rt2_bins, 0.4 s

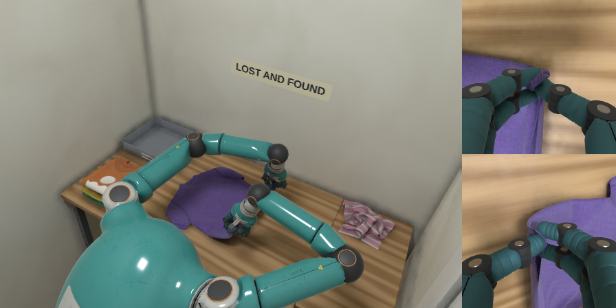R 358 -14 907, -6 35 -93, -17 92 36, 0, tips 0 -2 140, 12 6 144, -12 4 144. L 637 36 906, 30 19 -93, 22 -97 -12, 0, tips 0 4 142, 12 -6 144, -12 -8 146. Base. Camera -233 -552 1885, 56 54 -63, 71 -70 4

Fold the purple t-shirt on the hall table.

0 136 86 91 118 127 128 255 128 128 128 128 128 128 128 128 128 136 87 93 138 136 132 255 128 128 128 128 128 128 128 128 128 128 128 128
